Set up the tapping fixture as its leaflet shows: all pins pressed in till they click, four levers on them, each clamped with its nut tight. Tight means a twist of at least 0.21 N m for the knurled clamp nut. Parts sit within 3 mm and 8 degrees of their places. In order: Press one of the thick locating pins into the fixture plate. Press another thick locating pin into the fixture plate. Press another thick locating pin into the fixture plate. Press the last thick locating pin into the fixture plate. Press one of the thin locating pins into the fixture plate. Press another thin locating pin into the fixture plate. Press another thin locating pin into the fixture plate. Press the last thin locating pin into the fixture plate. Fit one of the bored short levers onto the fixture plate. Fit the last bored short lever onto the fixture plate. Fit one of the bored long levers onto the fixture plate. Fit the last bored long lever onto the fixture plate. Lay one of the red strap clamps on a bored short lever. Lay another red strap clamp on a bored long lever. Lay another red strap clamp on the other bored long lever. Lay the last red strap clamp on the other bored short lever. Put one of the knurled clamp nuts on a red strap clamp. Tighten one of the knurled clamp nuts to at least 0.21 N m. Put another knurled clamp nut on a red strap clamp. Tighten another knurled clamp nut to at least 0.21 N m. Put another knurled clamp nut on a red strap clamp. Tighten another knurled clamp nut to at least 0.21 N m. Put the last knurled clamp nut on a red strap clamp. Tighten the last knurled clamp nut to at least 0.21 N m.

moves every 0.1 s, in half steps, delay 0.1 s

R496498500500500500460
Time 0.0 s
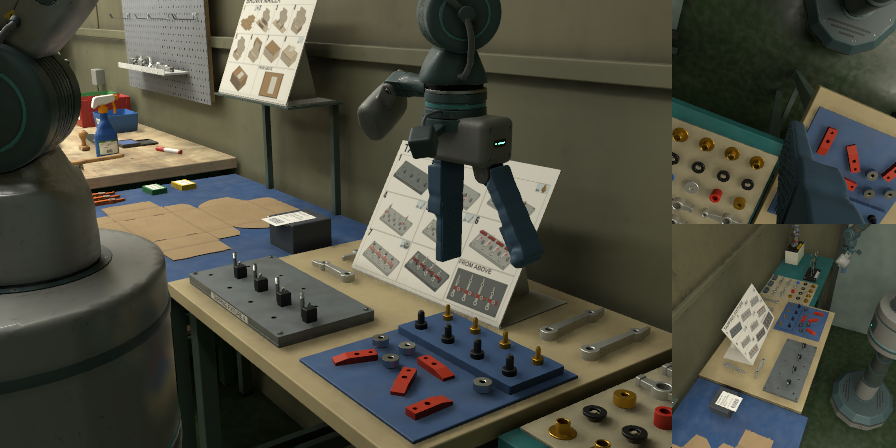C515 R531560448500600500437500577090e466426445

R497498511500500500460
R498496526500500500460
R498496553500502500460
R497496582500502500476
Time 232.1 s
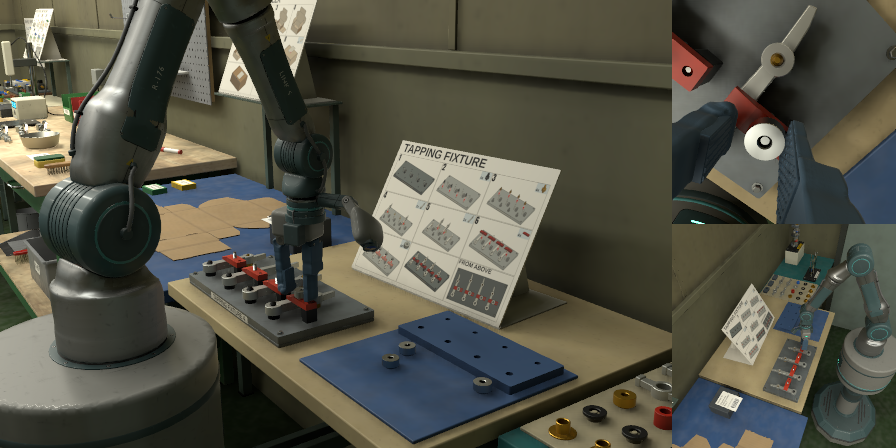C515 R485618566500600500585500447035e450472531

hold
R499482498
R501468497500498500505
R505458493500490500500
R511460490500478500500
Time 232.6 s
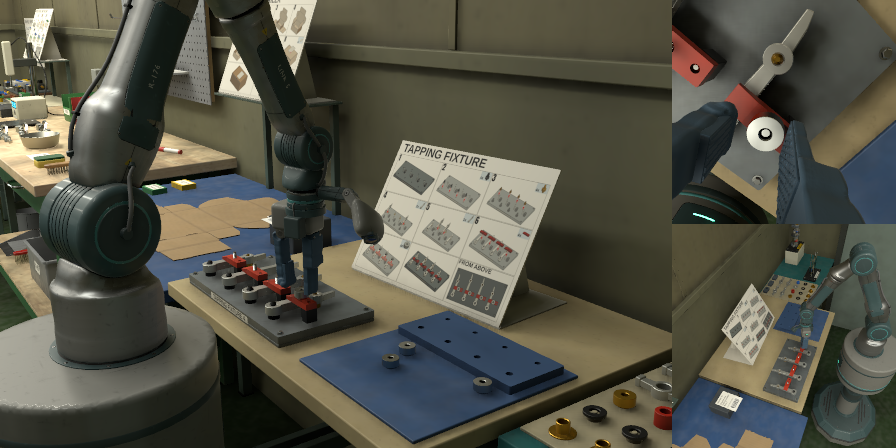C515 R485614566500600500585500448038e449470529

R520476485500456500500
R528494479500434500500
R534506474500420500500
R537508472500414500500
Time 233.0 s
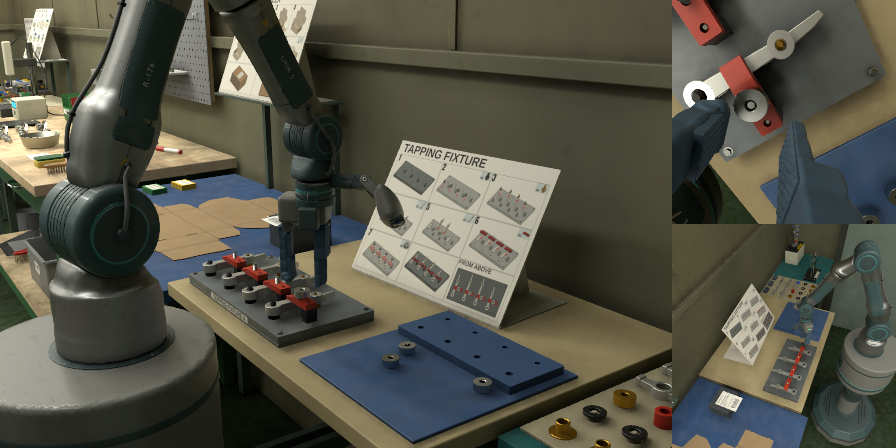C515 R490610563499600500598501482040e448469525

R539508471500410500500
R539508471500410500500
R539510471502410499500
R539510471502410499500
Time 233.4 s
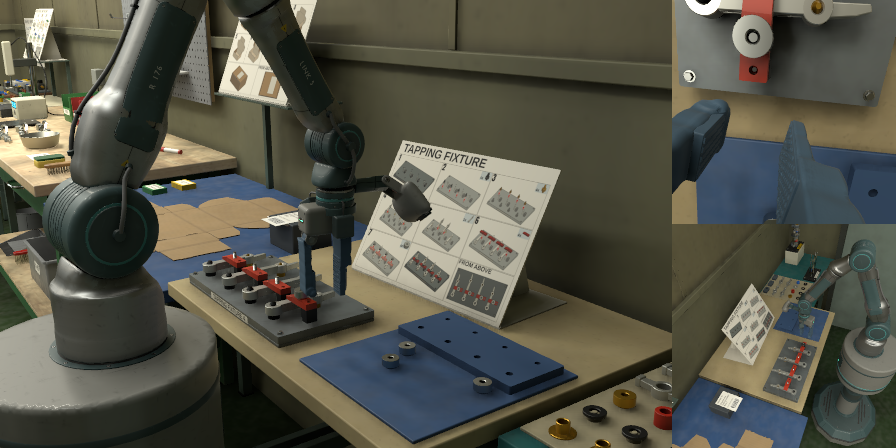C515 R499612557499600500589501546040e453470524

R538510469501410497500
R539510471501410497500
R537512472500410500500
R537512472500410500500
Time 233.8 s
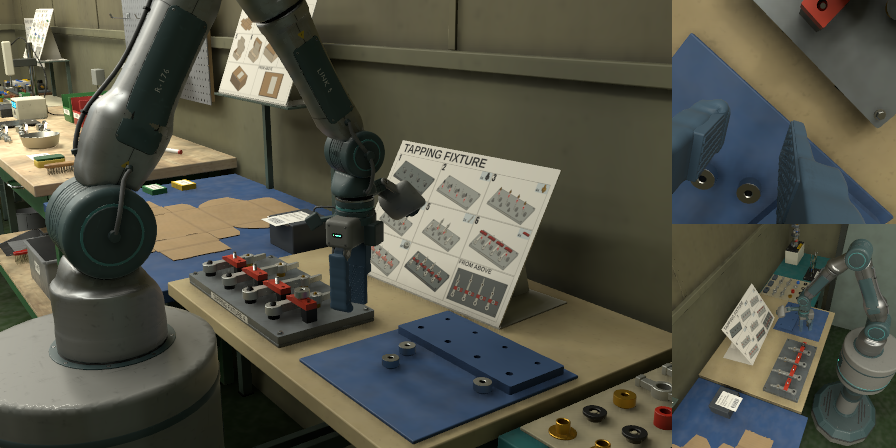C515 R507615551500600500542500591040e459472523

R539512471500410500500
R539510471502410499500
R537512472500412500500
R536510473499414498500
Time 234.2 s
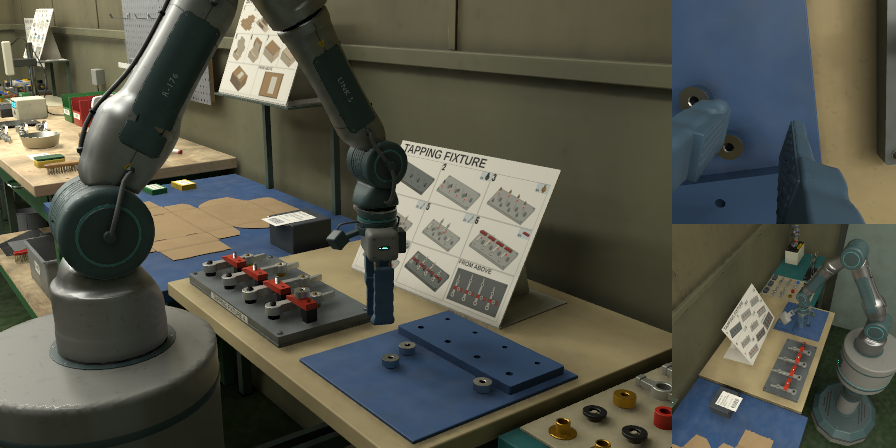C515 R516618545500600500478500598040e465475521

R530510476499426498500
R524508481500442500500
R516514487500460500500
R508518494500476500500
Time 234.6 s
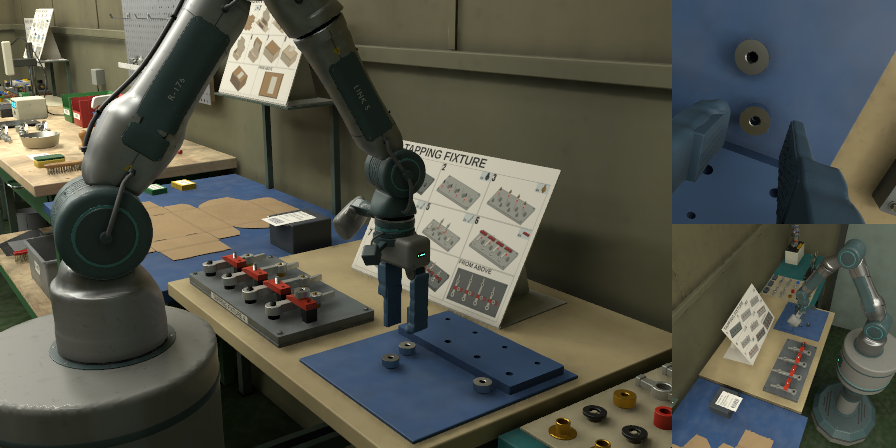C515 R522621540500600500434500575040e470478520

R501512497
hold
R497496499499500498500
hold
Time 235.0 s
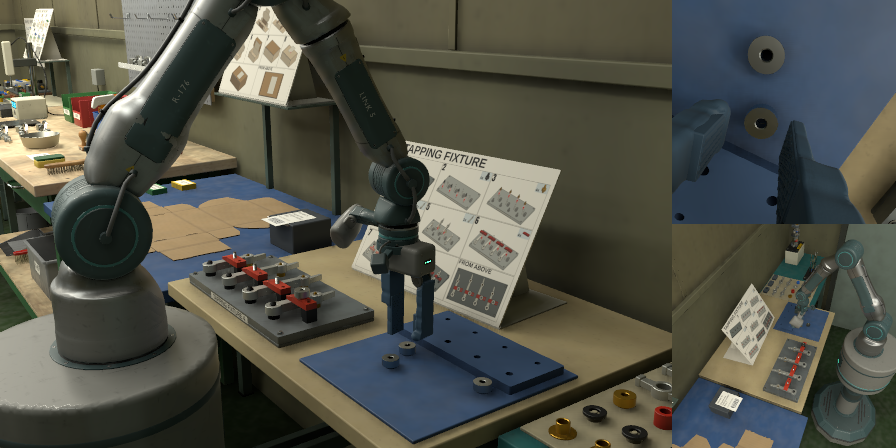C515 R523623540500600500429500570040e473480520

R498498501500500500500
hold
hold
hold
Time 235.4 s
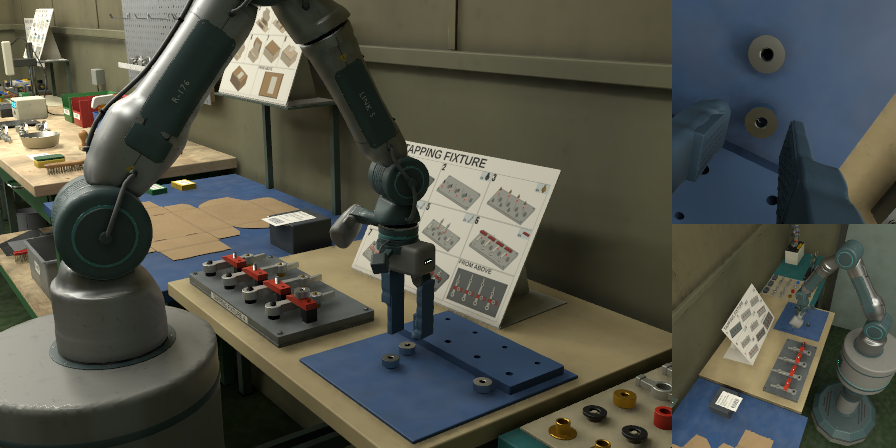C515 R523623540500600500429500570040e473480520

hold
R497496499
R496496500
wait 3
R501514497
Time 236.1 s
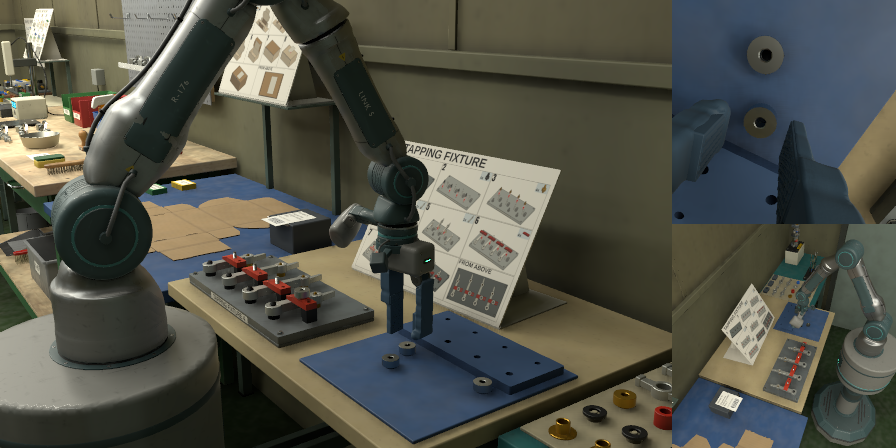C515 R523623540500600500429500570040e473479520

R503528496
R504536495
R502534495
R500522496
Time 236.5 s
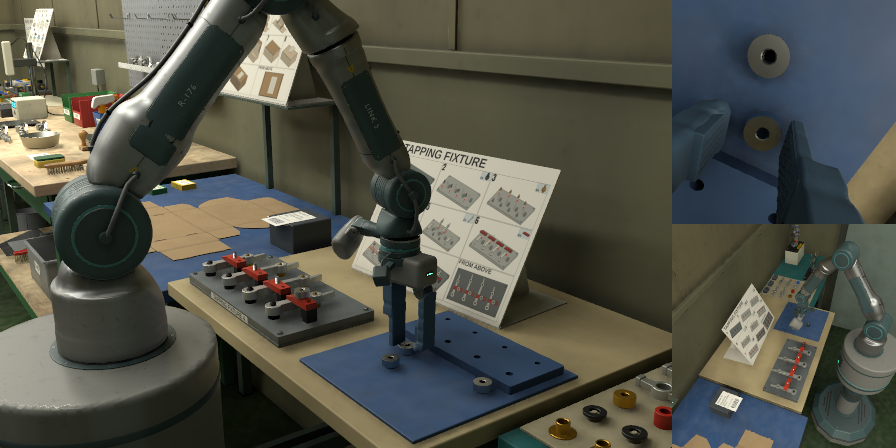C515 R524629539500600500429500570040e477482521

R499510498
hold
hold
R500502500500500500460
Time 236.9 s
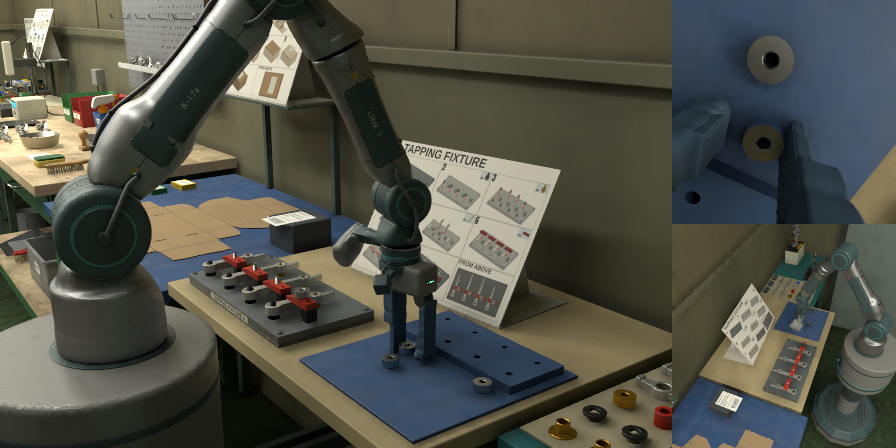C515 R524631539500600500429500570040e479484522

hold
hold
hold
hold
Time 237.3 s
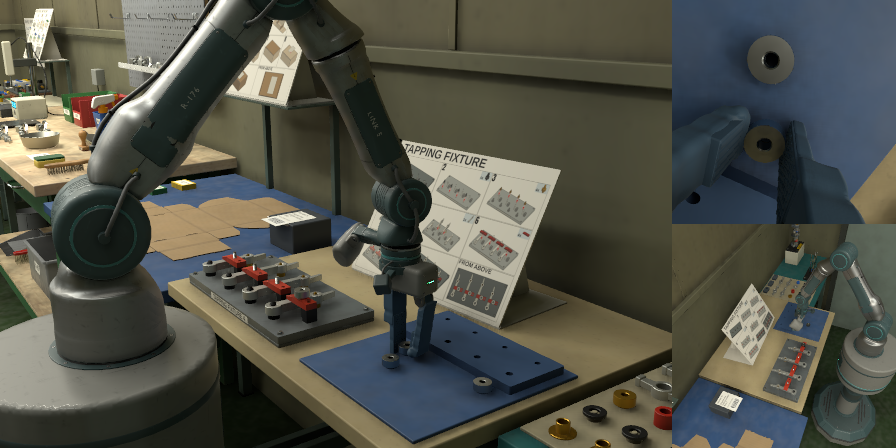C515 R524631539500600500429500570026e479484522

hold
R500502500499500498510
R500502500499500498506
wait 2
R501502502500516500500
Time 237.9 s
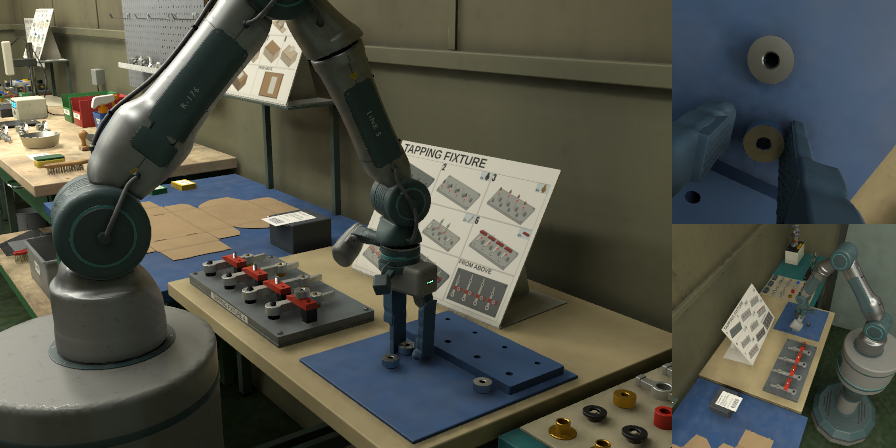C515 R524631539500600500429500570036e479484522

R504502503500546500500
R505502504500552500500
R503502501500530500500
R502502499500508500468
